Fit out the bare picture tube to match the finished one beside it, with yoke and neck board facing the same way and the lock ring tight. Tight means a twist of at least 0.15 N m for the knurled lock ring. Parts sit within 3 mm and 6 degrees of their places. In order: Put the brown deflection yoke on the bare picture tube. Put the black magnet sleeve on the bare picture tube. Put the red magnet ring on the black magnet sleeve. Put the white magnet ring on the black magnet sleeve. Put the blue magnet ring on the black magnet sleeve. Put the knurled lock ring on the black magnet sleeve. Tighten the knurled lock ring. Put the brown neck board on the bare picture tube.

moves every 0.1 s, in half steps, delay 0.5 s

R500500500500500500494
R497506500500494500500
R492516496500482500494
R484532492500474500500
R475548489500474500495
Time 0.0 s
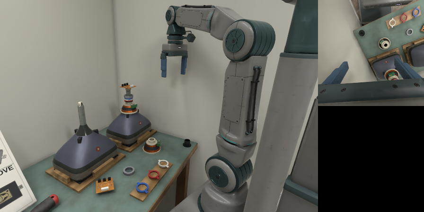C519 R518531447500600501426501433110e556497374

R467566484500474500500
R458576483500474500494
R456582480500472500500
R454582481500472500494
R457582481500474500500
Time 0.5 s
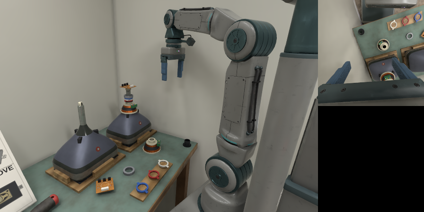C519 R516535446500600501435501424093e556497373

R457582481500474500494
R461584483501474502500
R465586486501472502495
R473590490500474500500
R478592493500474500494
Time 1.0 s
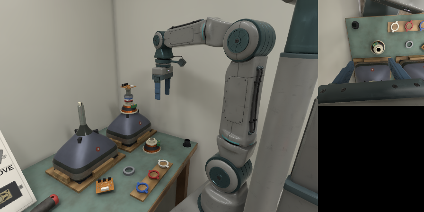C519 R505556442500600501456501410081e556497372

R487586495498474501500
R492578496500472503494
R496562498501480502500
R500542500500488500500
R500522500500496500500
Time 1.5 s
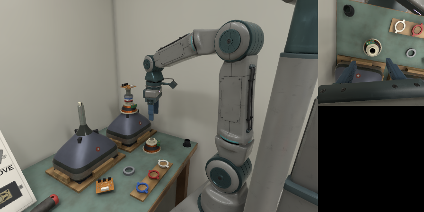C519 R496578439500600501478501402064e551498376

hold
R502500499
hold
hold
R498504501
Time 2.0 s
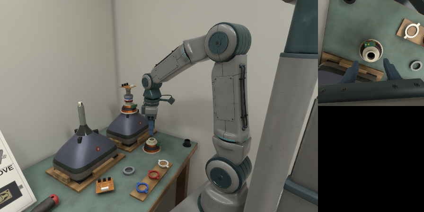C519 R495595439499600500495500400058e545498381

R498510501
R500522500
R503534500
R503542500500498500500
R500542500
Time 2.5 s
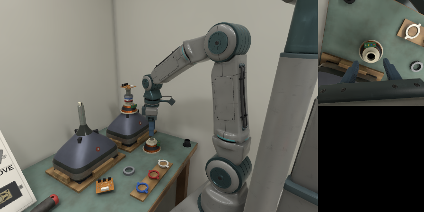C519 R495595439499600501495501400058e545498381

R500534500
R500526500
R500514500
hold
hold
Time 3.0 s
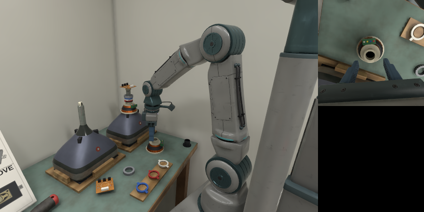C519 R495603439499600501496501400058e543499383

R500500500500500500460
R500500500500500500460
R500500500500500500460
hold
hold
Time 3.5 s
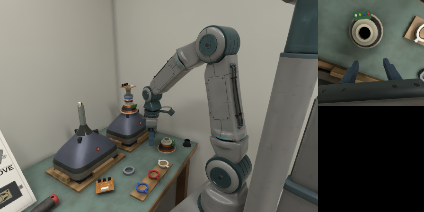C519 R495608439499600501496501400058e540500386

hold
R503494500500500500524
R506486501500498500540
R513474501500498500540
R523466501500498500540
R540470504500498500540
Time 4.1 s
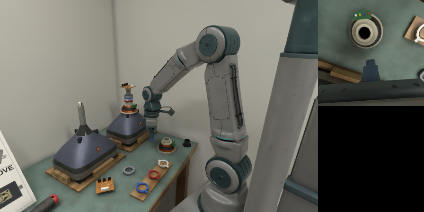C519 R495608439499600501496501400000e540500386

R554480503500498500535
R564494504
R561506503
R544522503
R524534503
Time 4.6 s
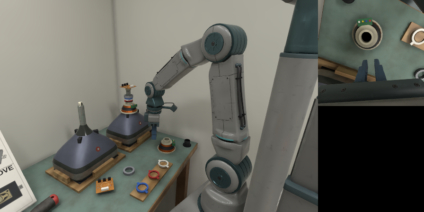C519 R498602439499600501497501400030e544499383

R510534500500498500500
R503524500
hold
hold
R500500500
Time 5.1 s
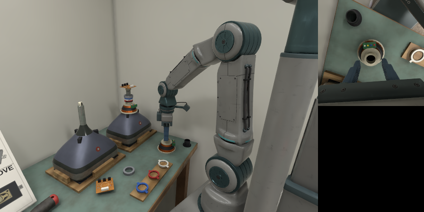C519 R512603440499600501498501400050e550498379

hold
R500500500499500498460
R500500500500500500460
R500500500500500500460
R500500500500500500490
R500500500500500500490
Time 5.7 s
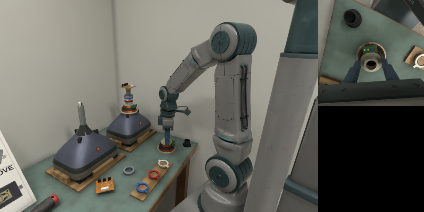C519 R513607440499600501499501400050e548498381

R500500500500500500490
hold
hold
hold
hold
R500492500
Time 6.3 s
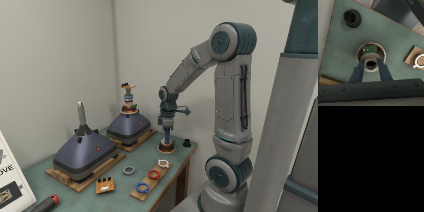C519 R513607440499600501499501400032e548498381

R500482500
R500466500
R500452500
R500434500500504500500
R497420500500508500500
R489410495500512500500
R481408494500512500500
R473410490500512500500
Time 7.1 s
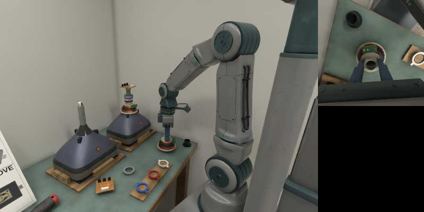C519 R513603440499600501499501400032e550498379

R466412487500512500500
R457416484500514500500
R448420483500514500500
R441426479500512500500
R437428476500512500500
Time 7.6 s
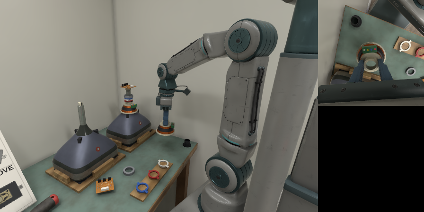C519 R510581439499600501491501400032e556497372

R434432476500512500500
R434434476500512500500
R433436474498512501500
R430436474498512501500
R425440475500514500500
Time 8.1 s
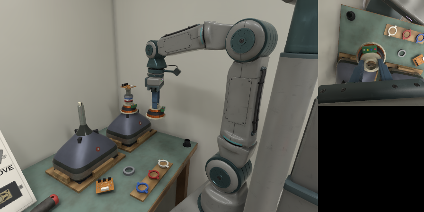C519 R497560434500600501479501402032e556497370

R421448472500514500500
R419460469500512500500
R416470469500512500500
R416480469500512500500
R421490472501512502500
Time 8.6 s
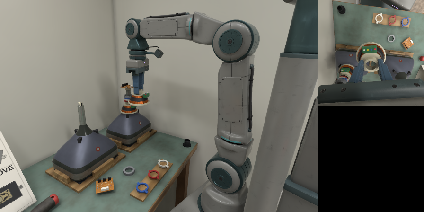C519 R480543427500600501468501405032e549498375

R434496476500512503500
R447498481498512501500
R464498487500510500500
R477500492
R489500495
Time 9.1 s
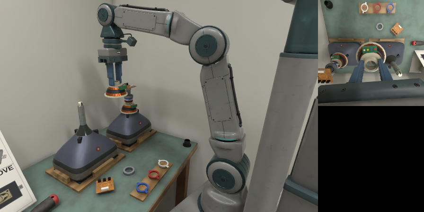C519 R458535419501600501457501410032e534501383

hold
hold
hold
hold
R495498496
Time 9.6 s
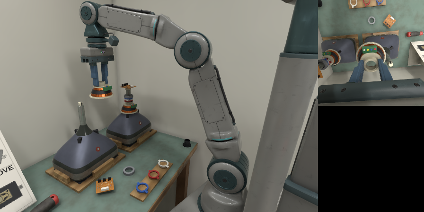C519 R447535415500600501450501413032e524504386

R487498492500502500500
R475498486
R466498483
R452498478
R444502473
R444516473
R454532476
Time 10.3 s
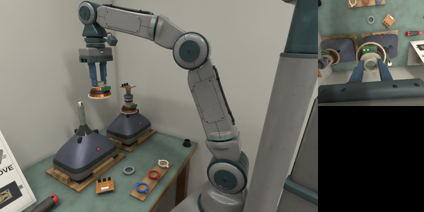C519 R446535415500600501450501413032e523505386

R474544487
R491550494
R502542499
R502528499
R500520500
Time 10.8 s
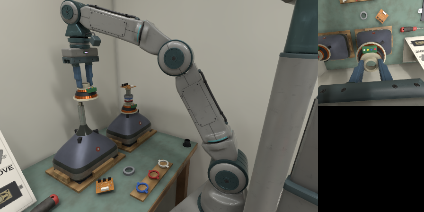C519 R434536409500600501450501414032e511510388

R500518500
R501516502
R500514500500502500500
R500512500
R500510500
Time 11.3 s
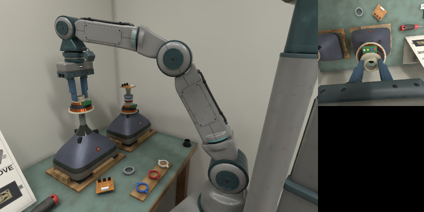C519 R430547407500600501450501414032e512510387

R503510500
R503508500
R500506500
hold
hold
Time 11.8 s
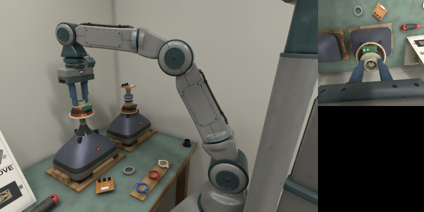C519 R430551407500600501449501414032e512509387

hold
R500506500
R500514500
R500524500
R500530500
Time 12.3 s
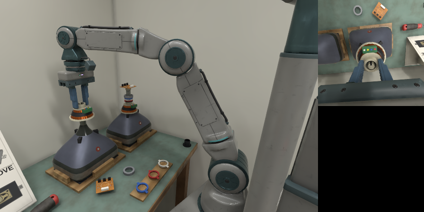C519 R430553407500600501449501414032e513509387

R502534499
R500534500
R501530502
R501530502
R502526499
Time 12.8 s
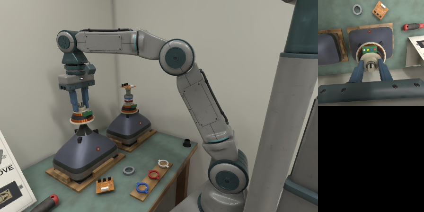C519 R430557407500600501449501414032e513509387

R502520499
R500516500
R500512500
R500510500
R500508500
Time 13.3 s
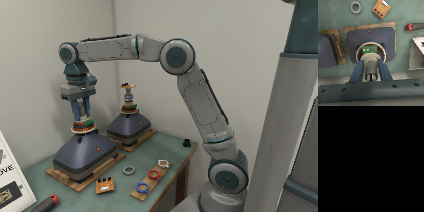C519 R430566407500600501449501414032e514509387

R500506500
R501508502
hold
hold
R500504500
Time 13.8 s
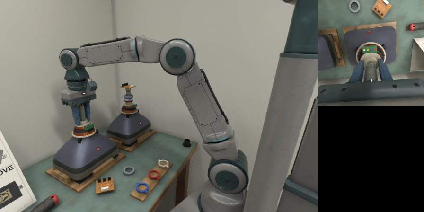C519 R430570407500600501449501414032e513509387

R501500502
R501496502
R501494502
R500494500
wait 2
R502500499
R502502499
R500504500
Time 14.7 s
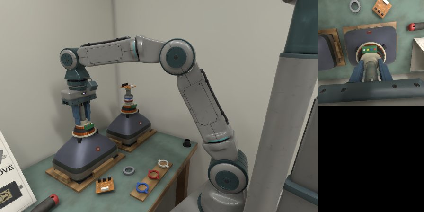C519 R430569407500600501449501414032e514509387

R500504500
hold
hold
R500504500500500500517
hold
R500502500
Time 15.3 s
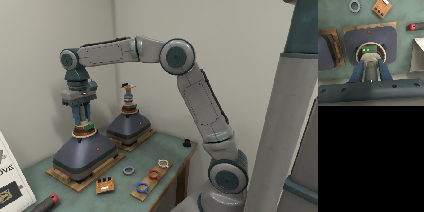C519 R430570407500600501449501414032e514509387

hold
R500496500
R500490500
R505482497
R513472494
R525470487
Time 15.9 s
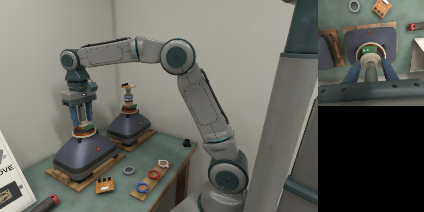C519 R430570407500600501449501414049e514509387

R541476478
R547484474
R538488478
R522494487
hold
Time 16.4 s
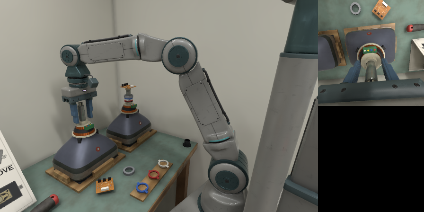C519 R432566406500600501449501414049e515508386

hold
hold
hold
R512502506503510500500
R525506511504522502500
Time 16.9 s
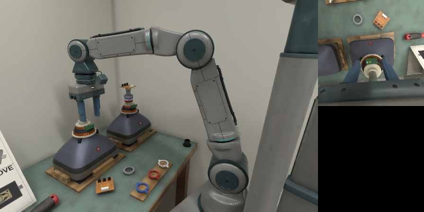C519 R441563401500600501449501414049e524503382

R547512521505530504500
R565518530507530503500
R584522539507530503500
R595524540507530503500
R601526541507530503500
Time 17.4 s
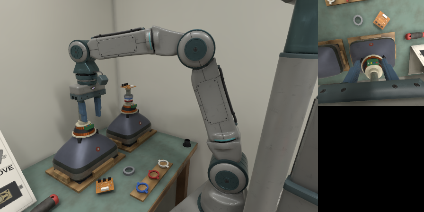C519 R442563402500600502445502416049e525503382

R601528541507528503500
R599526540507528503500
R601524541507528503500
R601524541507530503500
R601526541507530503500
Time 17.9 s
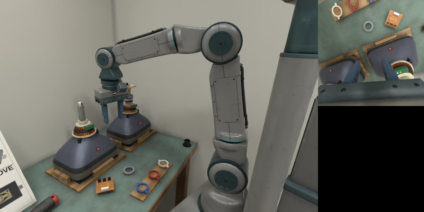C519 R461569409498600508425504435049e540499377

R598526541506530501500
R598526541506528501500
R598526541507530503500
R599526540507530503500
R597526539507530503500
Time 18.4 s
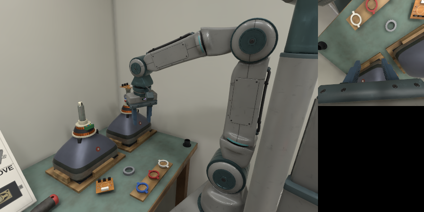C519 R487576419498599515410505457049e557497369

R596528542507528503500
R595532543507528503500
R590542544507530503500
R573558541507530503500
R556570537506528501500
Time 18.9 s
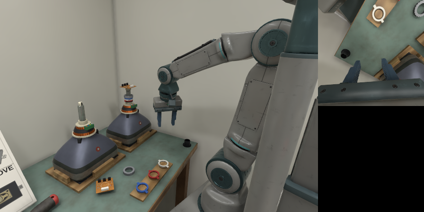C519 R512583429500598520402504482049e568498361

R533570528504518499500
R516560523
R505544514
R501528509
R501514504
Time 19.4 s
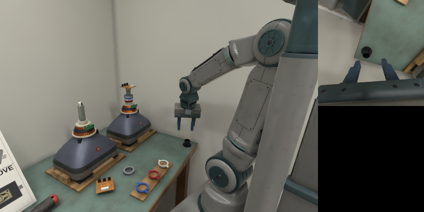C519 R533595440503597525400501508049e569499358

hold
hold
hold
R498504501
R500512503
